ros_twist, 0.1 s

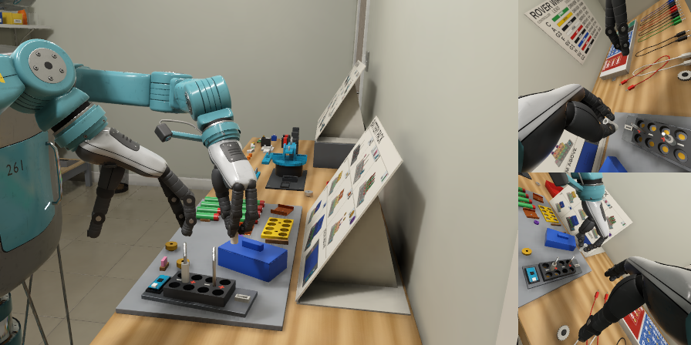R 437 -265 196, 0 0 -100, 97 25 0, 96, tips 15 -12 123, 21 106 124, 4 106 125. L 548 -129 143, 1 0 -100, -62 78 -1, 4, tips 15 -36 124, 24 -55 126, 6 -56 125. Camera 611 -827 442, -3 96 -28, 100 4 2

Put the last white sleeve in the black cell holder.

right_twist: {linear: {x: 0.000, y: 0.000, z: 0.000}, angular: {x: 0.00, y: 0.00, z: 0.00}}
right_gripper: {position: 0.096}
right_thumb: {thumb_x: 0.000, thumb_y: 0.000, thumb_z: 0.000}
right_index: {index_x: 0.000, index_y: 0.000, index_z: 0.000}
right_middle: {middle_x: 0.000, middle_y: 0.000, middle_z: 0.000}
left_twist: {linear: {x: -0.081, y: -0.017, z: 0.013}, angular: {x: -0.01, y: -0.01, z: -0.33}}
left_gripper: {position: 0.000}
left_thumb: {thumb_x: 0.000, thumb_y: 0.000, thumb_z: 0.000}
left_index: {index_x: 0.000, index_y: 0.000, index_z: 0.000}
left_middle: {middle_x: 0.000, middle_y: 0.000, middle_z: 0.000}
